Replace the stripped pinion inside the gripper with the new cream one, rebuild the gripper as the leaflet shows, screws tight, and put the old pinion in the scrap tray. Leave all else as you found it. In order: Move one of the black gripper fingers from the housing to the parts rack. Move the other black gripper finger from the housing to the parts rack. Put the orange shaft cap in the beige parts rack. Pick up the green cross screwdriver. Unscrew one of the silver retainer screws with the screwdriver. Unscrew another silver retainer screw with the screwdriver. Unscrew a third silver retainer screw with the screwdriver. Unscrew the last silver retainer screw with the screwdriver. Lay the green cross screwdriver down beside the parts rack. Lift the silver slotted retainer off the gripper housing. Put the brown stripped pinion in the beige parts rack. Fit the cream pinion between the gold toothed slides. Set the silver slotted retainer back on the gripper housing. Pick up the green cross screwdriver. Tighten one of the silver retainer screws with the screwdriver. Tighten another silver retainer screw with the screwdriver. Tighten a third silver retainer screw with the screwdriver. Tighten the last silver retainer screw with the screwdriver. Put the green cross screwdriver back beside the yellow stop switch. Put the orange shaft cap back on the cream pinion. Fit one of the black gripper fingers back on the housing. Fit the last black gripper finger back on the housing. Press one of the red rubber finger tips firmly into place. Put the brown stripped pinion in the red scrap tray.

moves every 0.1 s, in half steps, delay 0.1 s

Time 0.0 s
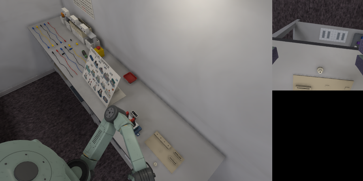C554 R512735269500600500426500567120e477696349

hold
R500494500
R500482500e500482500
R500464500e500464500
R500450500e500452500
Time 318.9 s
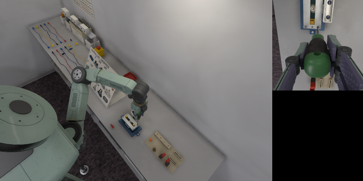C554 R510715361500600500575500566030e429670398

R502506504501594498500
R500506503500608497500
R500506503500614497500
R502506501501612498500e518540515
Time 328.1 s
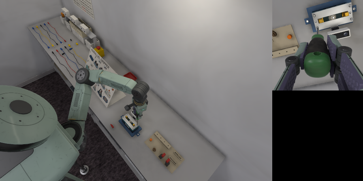C554 R509715362500600501448499585030e432677401

R500500500500392500500e497496498
R500500500500392500500e502504501
R500500500501390498500e499500502
R500500500500390500500e498498499
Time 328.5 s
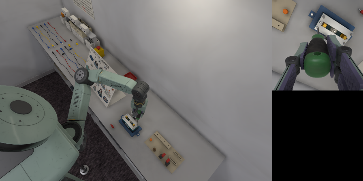C554 R509714362500600500403500523030e431675400

R500500500500390500500e502502501
R500500500500392500500e500500500
R500498500500390500500e498496499
R500498500500388500500e500504503
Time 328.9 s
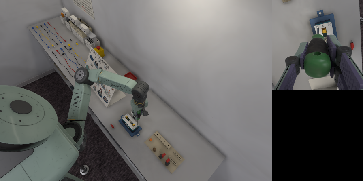C554 R509715362500600500415500447030e431675400

R500500500501390498500e498498499
R500500500501392498500e496498499
R498500499500392500500e502504501
R500498500500392500500e500500500
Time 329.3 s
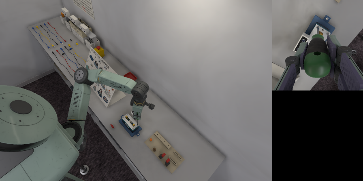C554 R509714362500600500478501402030e430675400

R500500500500388500500e498496499
R500500500500390500500e500504503
R500500500500390500500e500500500
R500500500500390500500e498498499
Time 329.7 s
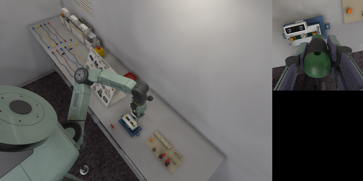C554 R509715362500600500555500416030e431675400

R500498500500390500500e498498499
R500500500500396500500e502508504
R500506500500436500500
R500512500500474500500
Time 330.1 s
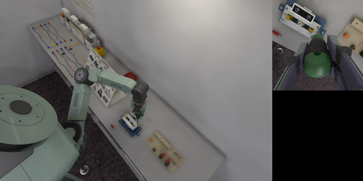C554 R509715362500600500597500475030e431675400

hold
R500502500
R500502500500500500500
hold
R500502500500502500500
R502504501500516500500
R503506502500534500500e514526512
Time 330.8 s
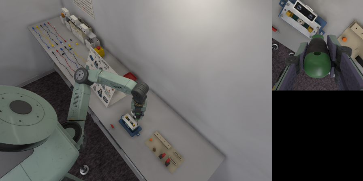C554 R509716362500600500598500480030e430676400

R503506502500564500500
R503506502500592500500
R502506501498606499500e516534512
R502506501498608499500e507522507
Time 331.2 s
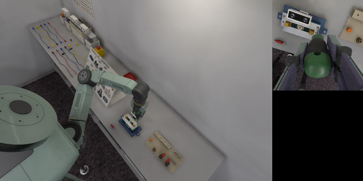C554 R510716362499600500581501441030e434682403

R500506500498608499500e498506503
R500506500500606500500e498506503
R502506501500608500500e499504502
R502506501500610500500e497502500
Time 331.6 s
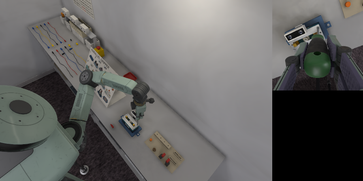C554 R510716362500600501518501402030e435684404

R502506501500610500500e500506503
R500506500500610500500e497500500
R502506501500610500500e499504502
R502506501500610500500e499502502
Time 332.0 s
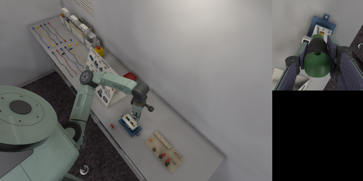C554 R510716362500600501444501417030e435684404

R502506501500610500500e497500500
R500506500500608500500e499504502
R500506500500610500500e497500500
R502506501500610500500e502504501
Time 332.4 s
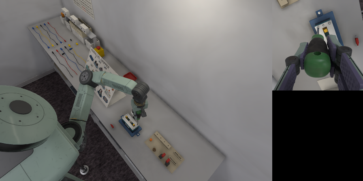C554 R510716362500600500402500479030e435684404

R502506501500610500500e500502500
R502506501500608500500e498498499
R500506500500610500500e500506503
R499506502500608500500e500500500
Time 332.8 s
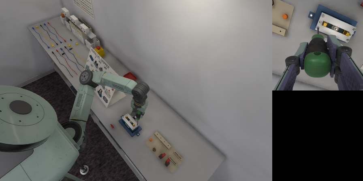C554 R510716362500600500416500554030e435684404

R500506503500610500500e499502502
R500506503500608500500e500500500
R502504501503608500500
R500504500503602500500
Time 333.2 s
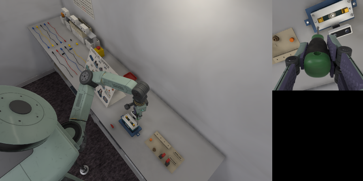C554 R510716362500600499477501597030e435684404

R499498502501566498500
R499492502500520500500e498498499
R497490500500462500500
R498494499503418500500
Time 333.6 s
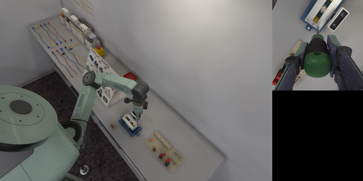C554 R510715362500600499523501597030e438688405

R500498500501394498500
R500500500500390500500e478460487
R500500500498388499500
R500500500500392500500e485474490
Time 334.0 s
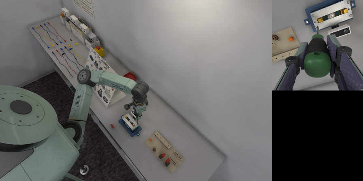C554 R509715362500600500456500590030e433679402

R500498500500390500500e489480492
R500498500500388500500e497496498
R500500500500392500500e500504503
R500500500500390500500e498498499
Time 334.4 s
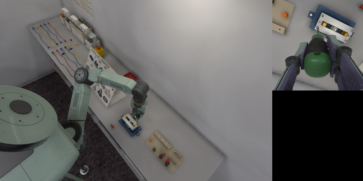C554 R509715362500600500405500533030e431675400

R500500500500390500500e498498499
R500500500501392498500e500506503
R500498500501392498500e497498500
R500500500500390500500e498496499
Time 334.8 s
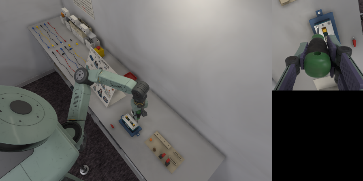C554 R509715362500600500410500455030e431676400

R500500500500388500500e502504501
R500500500500390500500e498498499
R500498500500388500500e498498499
R500498500500390500500e500504503
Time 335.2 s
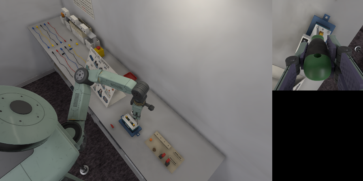C554 R509715362500600500469500405030e431675400

R500500500500390500500e497500500
R500500500500390500500e498498499
R500500500500392500500e500504503
R500500500501392498500e500504503
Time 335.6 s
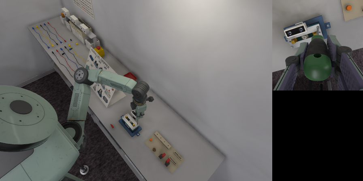C554 R509715362500600500547500412030e430675400

R500500500500388500500e498496499
R500500500500396500500e500500500
R500504500500436500500
R500510500500476500500
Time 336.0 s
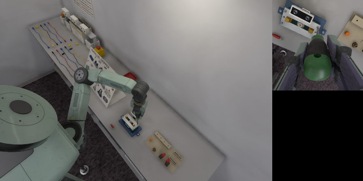C554 R509715362500600500595500469030e430675400

R500508500500496500500
hold
hold
R500492500
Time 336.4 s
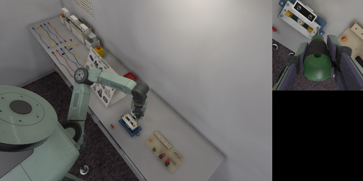C554 R509716362500600500598500480030e430675400

R500484500
R498482499
R498484499
R500490500
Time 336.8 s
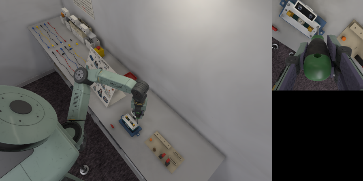C554 R509713362500600500598500480030e430674400

hold
hold
R501512498
R501522498
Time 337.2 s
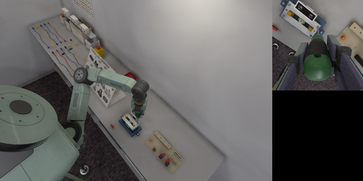C554 R509713362500600500598500480030e430674400

R501524498
R500518500500498500500
R500510500
hold
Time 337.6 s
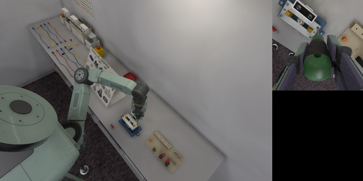C554 R509717362500600500598500480030e430675400

hold
R502504501500516500500e507518507
R502506501500536500500
R503506502500566500500
R502506501498592499500
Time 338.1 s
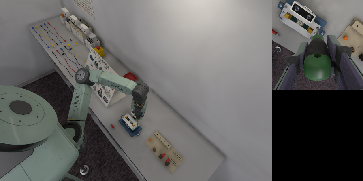C554 R510717362500600500595500469030e432678401

R502506501498606499500
R502506501498608499500e510526510
R502506501498608499500e499504502
R500506500498610499500e498506503
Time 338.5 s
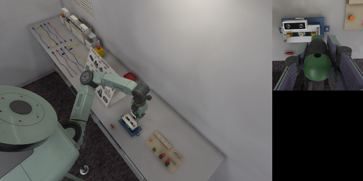C554 R510717362499600500554500416030e436685404

R500506500498608499500e497502500
R502506501500610500500e499504502
R503506500500608500500e499502502
R502506501498610499500e497500500
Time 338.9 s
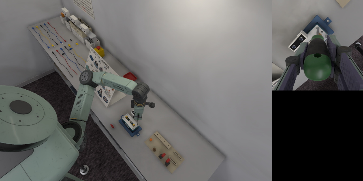C554 R510717362500600500480500402030e435684404

R500506500498610499500e499504502
R500506500498608499500e497502500
R500506500500608500500e502504501
R502506501500606500500e499502502
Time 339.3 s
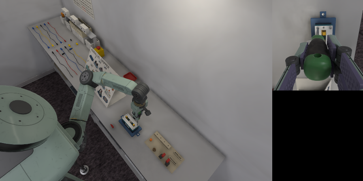C554 R510717362500600500417500445030e435684404

R502506501500610500500e497500500
R502506501500608500500e499504502
R500506500500610500500e497500500
R500506500500610500500e502512504
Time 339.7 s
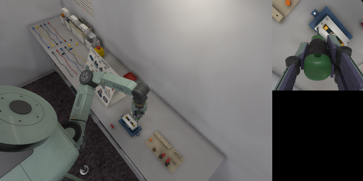C554 R510717362500600500401500517030e435684404

R500506500500608500500e500506503
R502506501500608500500e503508502
R502506501500608500500e499502502
R500506500500608500500e496498499
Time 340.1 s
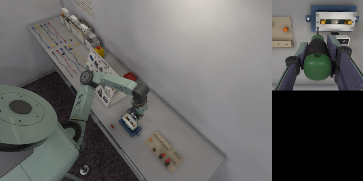C554 R510717362500600500442500582030e436685404

R500506500500610500500e499504502
R500504500500600500500
R500498500500566500500
R498492499500518500500
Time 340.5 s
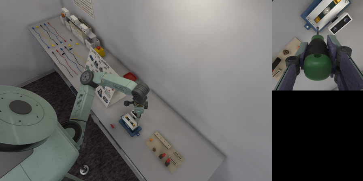C554 R510717362500600500514500599030e436687405

R498492499500462500500
R500494500500416500500e476454485
R500498500500394500500
R500498500500388500500e476458485
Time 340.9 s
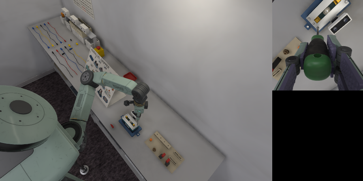C554 R510716362500600500495500600030e435684404

R500498500498392499500
R500500500500392497500e489480492
R500500500501392498500e498498499
R500500500500392500500e501498498
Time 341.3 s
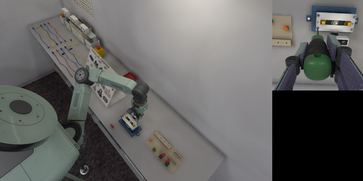C554 R510716362500600500425500566030e431676401

R500500500500388500500e501500498
R500498500500388500500e503504502
R500500500500392500500e500498500
R500500500500390500500e500498500
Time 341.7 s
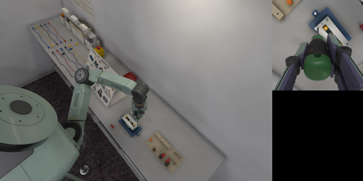C554 R510716362500600500400500493030e431676401

R500500500500388500500e495494497
R500500500500392500500e497496498
R500500500500390500500e502504501
R500498500500390500500e500500500
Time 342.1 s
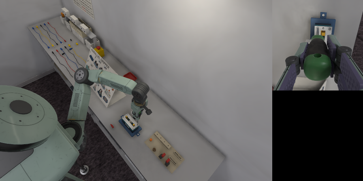C554 R510716362500600500435500424030e431675400

R500500500500388500500e498498499
R500500500500390500500e502504501
R500500500500392500500e500500500
R500498500500392500500e498496499
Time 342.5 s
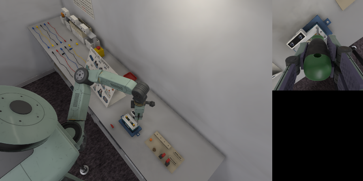C554 R510716362500600500509500400030e431676400

R500498500500392500500e503504502
R500500500500390500500e501498498
R500500500500390500500e500500500
R498500499502398501500e498498499
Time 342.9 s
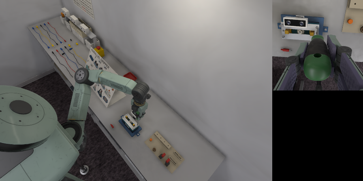C554 R510716362500600500577500436030e431676400

R498506499500434500500
R500510500500476500500
R500508500500496500500
hold
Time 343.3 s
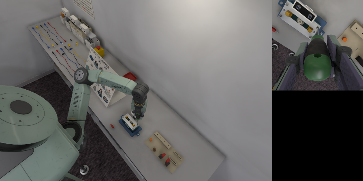C554 R509717362500600500598500480030e430675400

hold
R502504501500516500500
R502506504500536500500
R502506504499566502500
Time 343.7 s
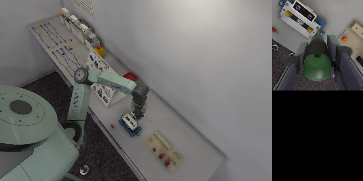C554 R510717362500600501597500476030e430675400

R502506504500590500500
R502506501500604500500
R502506501498608499500e514534512
R502506501498608499500e504518508
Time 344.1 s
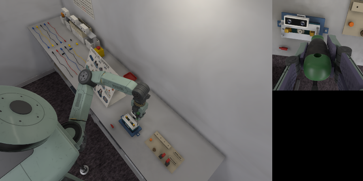C554 R510717362499600500568501427030e435683403

R500506500498610499500e499508504
R500506500500608500500e496502502
R500506500500608500500e499506502
R502506501500610500500e494500501
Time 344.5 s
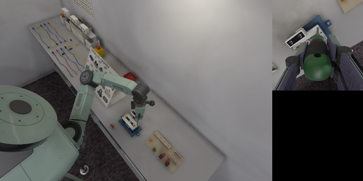C554 R510717362500600500499500400030e435685404

R502506501500610500500e499504502
R502506501500608500500e496502502
R502506501500610500500e497500500
R500506503500610500500e499504502
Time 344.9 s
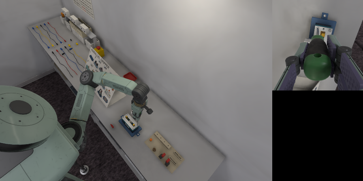C554 R510717362500600500429500429030e435685404

R500506503500608500500e497500500
R502506501500608500500e499502502
R500506500500610500500e497500500
R500506500500610500500e497500500
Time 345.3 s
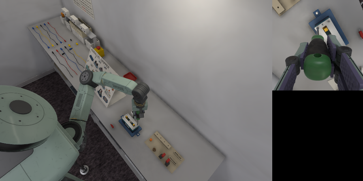C554 R510717362500600500400500498030e435685404

R500506503500608500500e499504502
R502506501500610500500e497500500
R502506501500610500500e503508502
R500506500500610500500e499504502
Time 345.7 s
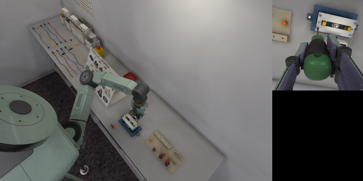C554 R510717362500600500427500569030e435684404

R500506503500608500500e504514505
R500506503500606500500e500508503
R502504501500602500500e505512503
R500498500501566498500
